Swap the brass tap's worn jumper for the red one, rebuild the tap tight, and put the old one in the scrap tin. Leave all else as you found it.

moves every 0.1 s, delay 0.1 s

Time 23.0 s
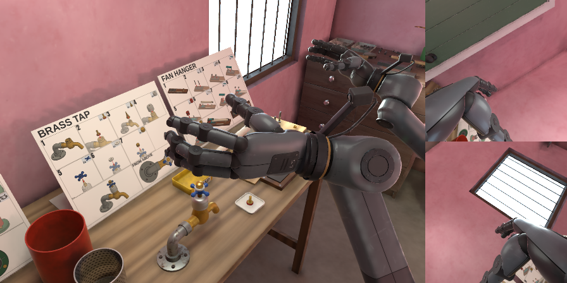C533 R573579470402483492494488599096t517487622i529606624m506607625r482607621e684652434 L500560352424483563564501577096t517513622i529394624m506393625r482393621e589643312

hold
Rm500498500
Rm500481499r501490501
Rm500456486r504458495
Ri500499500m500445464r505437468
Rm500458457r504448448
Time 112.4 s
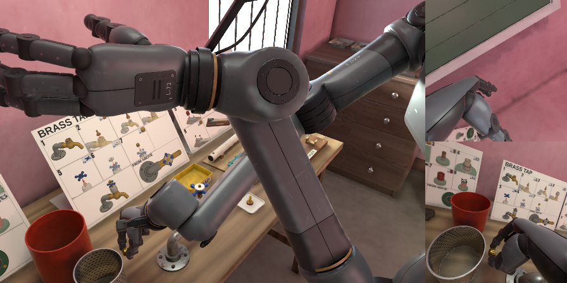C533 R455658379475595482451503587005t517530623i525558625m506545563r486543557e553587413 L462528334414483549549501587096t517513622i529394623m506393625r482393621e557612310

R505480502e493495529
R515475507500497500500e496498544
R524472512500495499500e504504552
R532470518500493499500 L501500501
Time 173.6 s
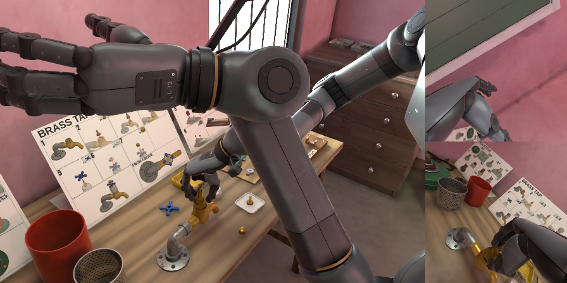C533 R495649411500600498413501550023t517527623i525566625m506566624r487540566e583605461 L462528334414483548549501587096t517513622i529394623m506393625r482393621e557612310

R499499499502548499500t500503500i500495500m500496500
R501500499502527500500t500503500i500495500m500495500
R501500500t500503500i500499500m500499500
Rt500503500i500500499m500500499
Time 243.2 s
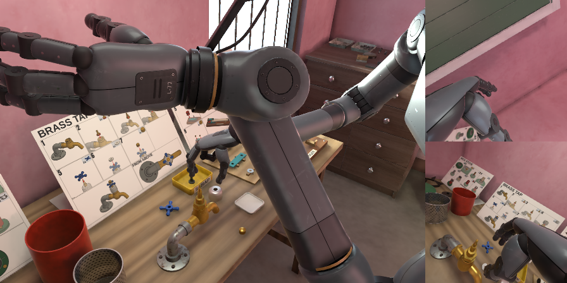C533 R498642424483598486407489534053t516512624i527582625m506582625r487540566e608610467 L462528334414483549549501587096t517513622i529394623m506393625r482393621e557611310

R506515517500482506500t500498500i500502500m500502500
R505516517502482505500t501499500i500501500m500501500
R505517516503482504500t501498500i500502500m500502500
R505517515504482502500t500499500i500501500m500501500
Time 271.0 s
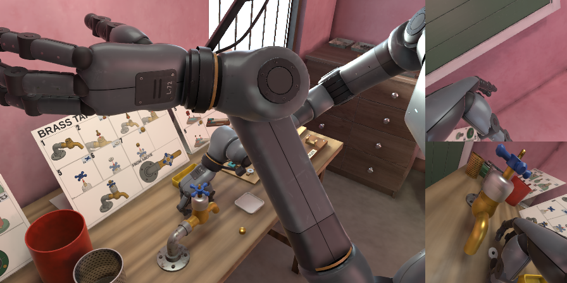C533 R490680432500600500411500454021t517520608i526572609m506544575r487540567e590601471 L462528334414483548549501587096t517513622i529394623m506393625r482393621e557612310

hold
hold
hold
R500499499
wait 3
R499505500
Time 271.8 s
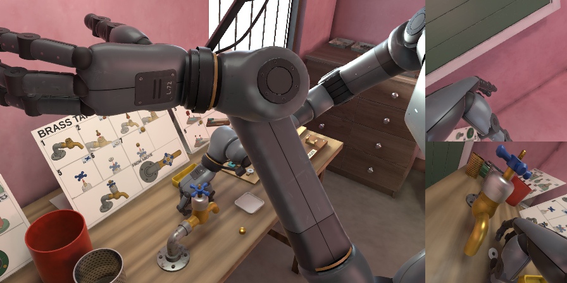C533 R490680431500600500411500454021t517520608i526572609m506544575r487540567e590601471 L462528334414483548549501587096t517513622i529394623m506393625r482393621e557612310

R499509501
R500507501
hold
hold
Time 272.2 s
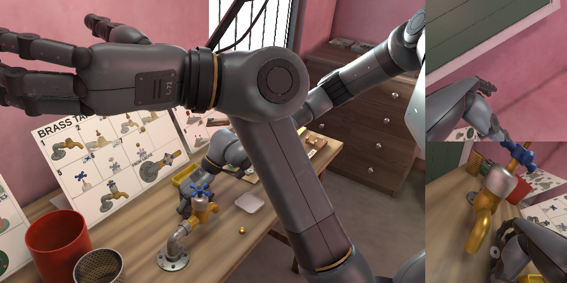C533 R490682432500600500411500454021t517520608i526572609m506544575r487540567e589602470 L462528334414483548549501587096t517513622i529394623m506393625r482393621e557612310

R500500500
hold
R500501500
hold
R500501500
R500501500t501503500i500497500
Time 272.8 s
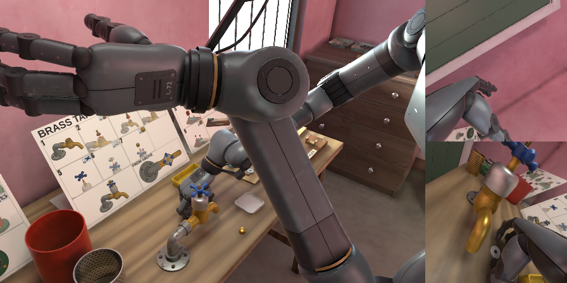C533 R490683432500600500411500454021t517520608i526572609m506544575r487540567e589602470 L462528334414483548549501587096t517513622i529394623m506393625r482393621e557612310

R500501500t500505500i499495500
hold
Rt500503500i500495500
Rt500502500i499495500
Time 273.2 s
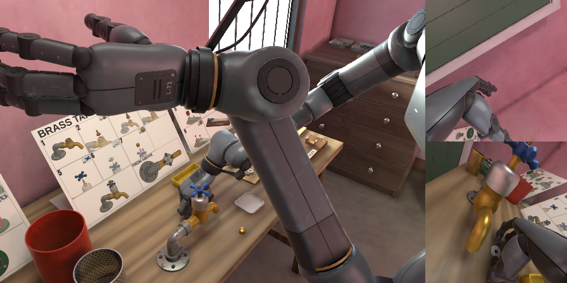C533 R490683432500600500411500454014t517525608i526567609m506544575r487540567e589602470 L462528334414483548549501587096t517513622i529394623m506393625r482393621e557612310

Ri499495500
Rt500502500i499495500
Rt500503500i499495500
R500501500t500501499i500499499
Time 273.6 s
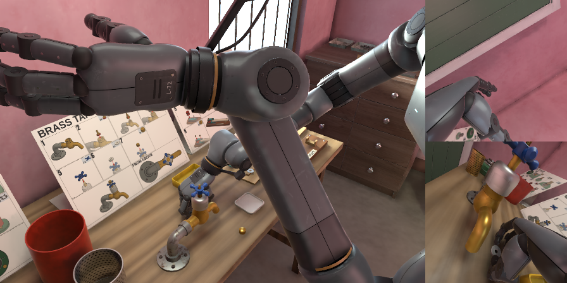C533 R490683432500600500411500454010t517526608i525562609m506544575r487540567e589602470 L462528334414483548549501587096t517513622i529394623m506393625r482393621e557612310

Rt501502498i500498498m500500497r500500497
R501502500
Rt501504499i500495499m500500497r500500497
Rm500500497r500500497
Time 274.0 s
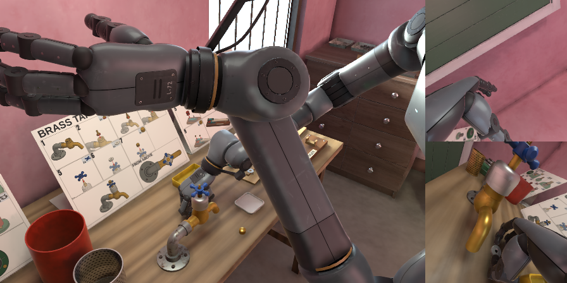C533 R490683432500600500411500454010t517527607i525563609m506544572r487540564e589602470 L462528334414483549549501587096t517513622i529394623m506393625r482393621e557612310

Rm500500497r500500497
Ri500495498m500500497r500500497
R500502500m500500497r500500497
hold
Rm500500497r500501498
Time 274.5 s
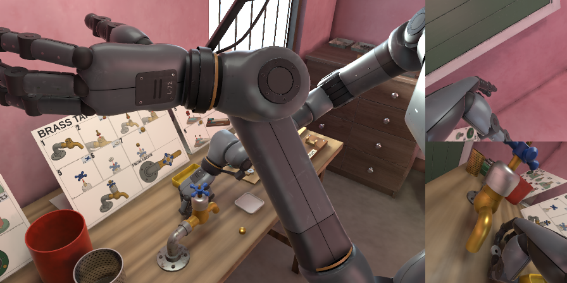C533 R490683432500600500411500454010t517527608i525562610m506544566r487541559e589602470 L462528333414483548549501587096t517513622i529394623m506393625r482393621e557612310

hold
hold
R500495500
R501487500500501501500
R501475500500504505500r500501500
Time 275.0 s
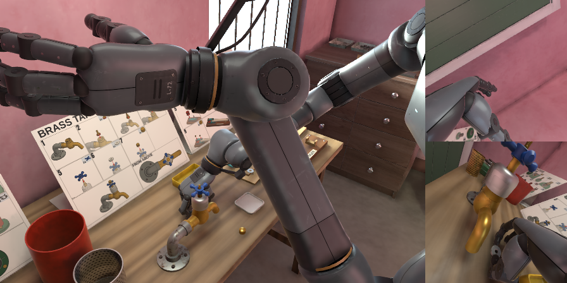C533 R490682432500600500411500454010t517527608i525562610m506544565r487541558e589602470 L462528334414483548549501587096t517513622i529394623m506393625r482393621e557612310

R502465499500507509500t501502499i500496498m500500501r500500501
R502457497499510512500m500500502r500500502
R503454497498512512500t500502499m500500503
R502451496497513510500
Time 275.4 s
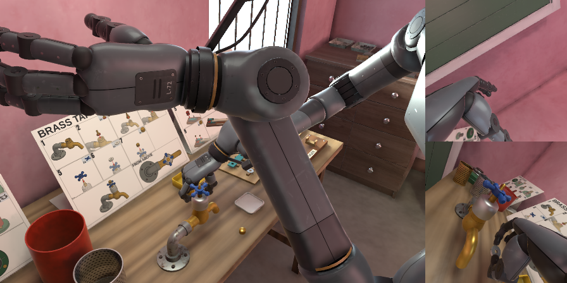C533 R490666431486599500407487465010t517527608i525562610m506544566r487542559e599604472 L462528334414483549549501587096t517513622i529394623m506393625r482393621e557612310

R501449494497514507500t500503499m500500501
R501449490498515501500t501503498i500495497m500500499
R502451486498515496500t501504498r500500499
R502457478498514491500m500500498
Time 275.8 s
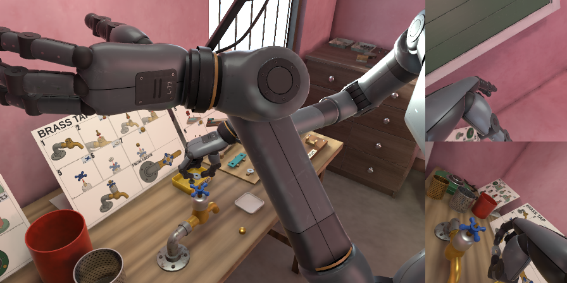C533 R491642427481598500403481488010t517527608i525562609m506544567r487542560e605609468 L462528334414483549549501587096t517513622i529394623m506393625r482393621e557612310

R504469470499512488500r500500498
R504488467499510488500
R504504469500508489500
R503511479500505492500
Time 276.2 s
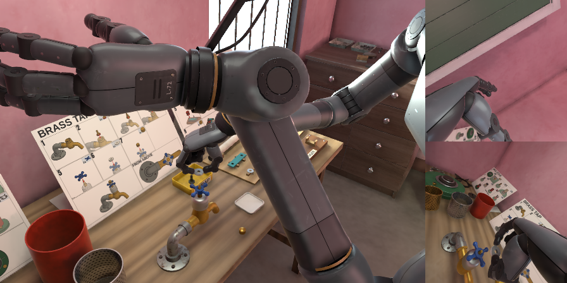C533 R494636414497600500400497504009t517527608i525562609m506544566r487542558e594611459 L462528333414483548549501587096t517513622i529394623m506393625r482393621e557612310

R501509491e494500495
R501506498500501499500t501503498
Rt502502499i500497499m500500501r500500501
R500501500r500500502
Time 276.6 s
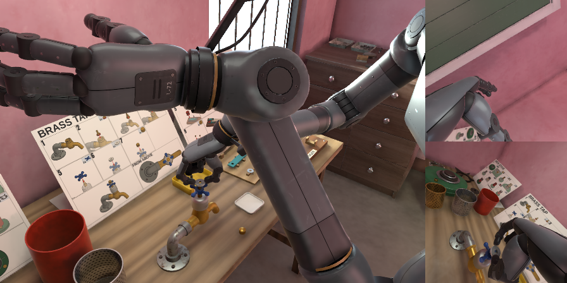C533 R494639412500600500400500507009t517527608i525562609m506544566r487542558e593612458 L462528334414483548549501587096t517513622i529394623m506393625r482393621e557611310

Rt501502499m500500502
Rr500500502
hold
hold
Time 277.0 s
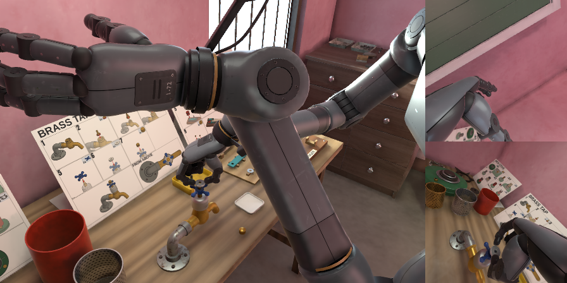C533 R494639412500600500400500507009t517527608i525562609m506544568r487542560e593612458 L462528333414483548549501587096t517513622i529394623m506393625r482393621e557611310

R500500500503500501500
R499500500505500502500
hold
hold
